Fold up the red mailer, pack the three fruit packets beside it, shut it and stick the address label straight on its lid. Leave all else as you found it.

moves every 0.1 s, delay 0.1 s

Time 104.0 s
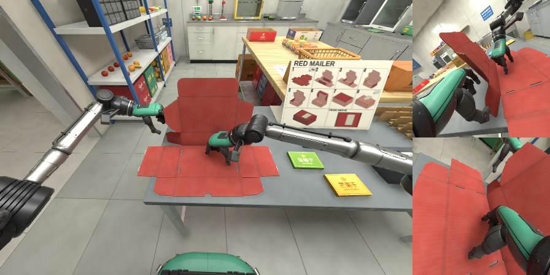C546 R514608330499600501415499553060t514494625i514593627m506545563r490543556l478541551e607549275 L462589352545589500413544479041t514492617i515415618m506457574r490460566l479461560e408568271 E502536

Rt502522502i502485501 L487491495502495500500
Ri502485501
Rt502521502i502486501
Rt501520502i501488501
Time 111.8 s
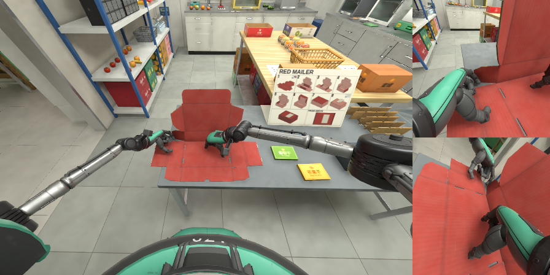C550 R513637346499600501415498552059t514494625i514591627m506545563r490543556l478541551e596558287 L461637355564576501501500400041t515492617i515415618m506457574r490460566l479461560e400577255 E501547

Rt501522502
Ri501488501
Rt501521503
Rt501520503i501489501
Rt501519503i501491501 L500501504
Rt501520502i501490501 L501502506
Rt501522502i501487501 L502502508i500499500
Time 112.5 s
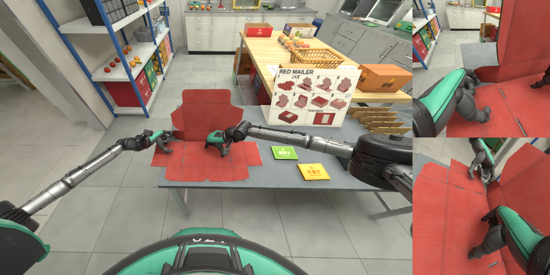C550 R513637346499600501415498552059t514494625i514590628m506545563r490543556l478541551e596558287 L461637355564577501501500400041t515492617i515415618m506457574r490460566l479461560e401577256 E501547

Rt501523502i501486501 L503502508
L504503509i500495500
Rt502522502i502488501 L504503510499500500500i500494500
Rt501521502 L501502503i499493500
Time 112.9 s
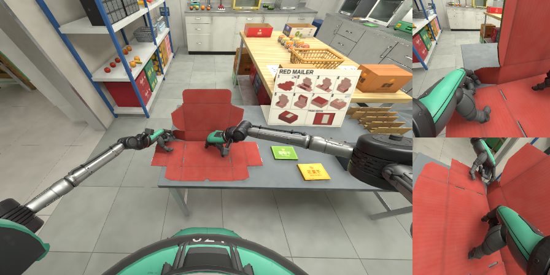C550 R513637346499600501415498552059t514494624i514590627m506545563r490543556l478541551e596558287 L462637357564576501501500400039t515492617i515419618m506457574r490460566l479461560e402578257 E501547

Rt501520502i502489501 L499502500i499492500
Ri502489501
Li500499500
Ri502489501
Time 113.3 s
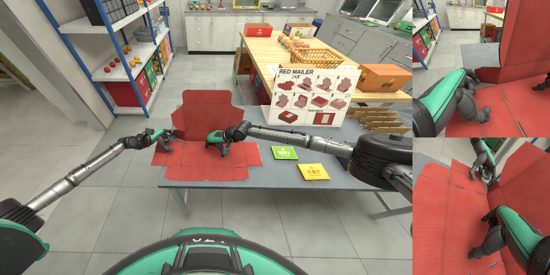C550 R513637346499600501415498553059t515494624i514590627m506545563r490543556l478541551e596558287 L462637357564576501501500400042t515492617i515413618m506457574r490460566l479461560e402578257 E501547

L501502503500500500500
Lt500500499i500501499
Rt501519503i502491501 L500502501t500495493i501506493
Rt501518503i502492501 L500502500499500500500t500495492
Rt501517502 L500501499t500495493i500505493
Rt501518502i502491501 L500501498t501496495i501504495
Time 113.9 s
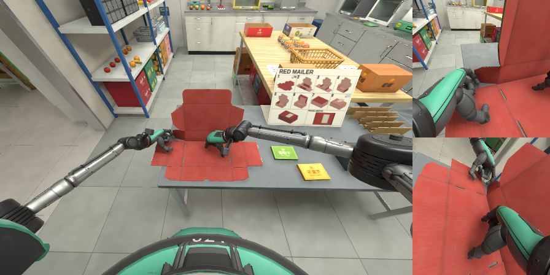C550 R513637346499600501415498553059t515494625i514590627m506545563r490543556l478541551e596558287 L462637357565576501502500400035t515488612i516419613m506457574r490460566l479461560e402578257 E501547

Rt501521502i502488501 L499501496t500498501i500503500l500500499
L498499495t501490498i502510497m500500498r500499498l500500498
Rt501520503i502489501 L499496483501500503500t500498499i500501499m500499500r500499500l501500500
Rt501519503i502490501 L502493467503501508500t501492497i501506497m500500498r500499498l501500499
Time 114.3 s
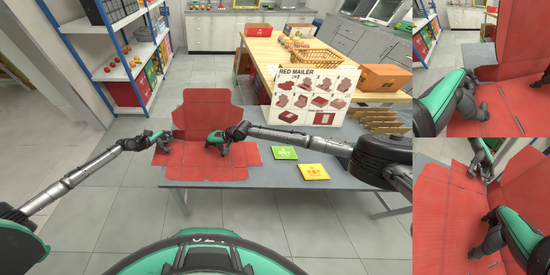C550 R513637346499600501415498553059t515494624i514590627m506545563r490543556l478541551e596558287 L461636354564577501502500400024t516480608i517427608m506457573r490460565l478461559e400577255 E501547

L505491455504501511500t500503499i499496500m500500501r500500501l500500501
L507490453504501511500
Rt501522502i502488501 L516493455504501512500
Rt501523502i502486501 L529498458505500512500
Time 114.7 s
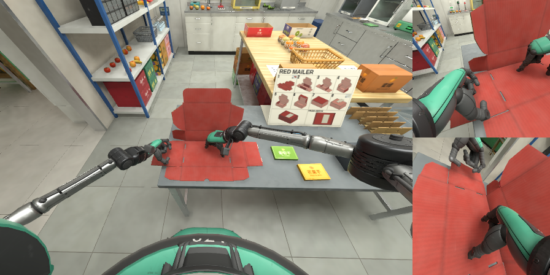C550 R513637346499600501415498553059t515494625i514590628m506545563r490543556l478541551e596558287 L463632335551586506500507400026t516481607i516424608m506456574r490460566l478461560e392573242 E501547

Rt501524502i502486501 L537501460506499512500
Ri502486501 L538502460507498513500
Rt501523502i502487501 L537504469506498511500
L535506481504498508500
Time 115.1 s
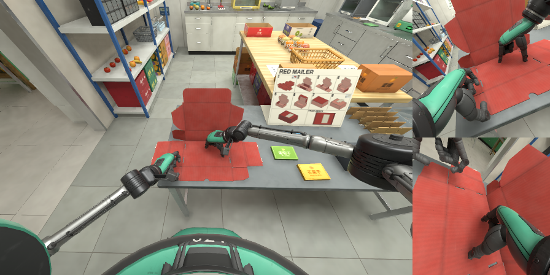C550 R513637346499600501415498553058t515494625i514590628m506545563r490543556l478541551e596558287 L477632317535592516500517401027t516482607i516424608m506456574r490460566l478461560e400582226 E501547

Rt501521502i502488501 L535508490502499506500
Rt501520502i502489501 L535508492501499505500
Rt501519502 L526506495501500503500
Ri501490500 L512503498
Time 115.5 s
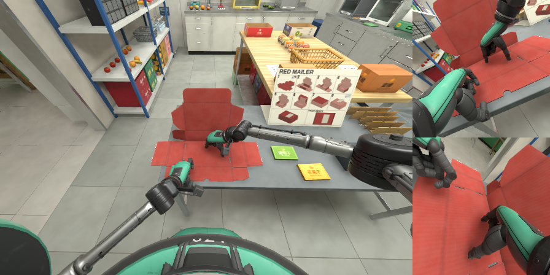C550 R513637346499600501415498553058t515494625i514590628m506545563r490543556l478541551e596558287 L491635312527594520500520402027t516482607i516424608m506456574r490460566l478461560e415592220 E501547

Ri501491500
Rt500518502 L500501502500500500500
Rt501517502i502492500
hold
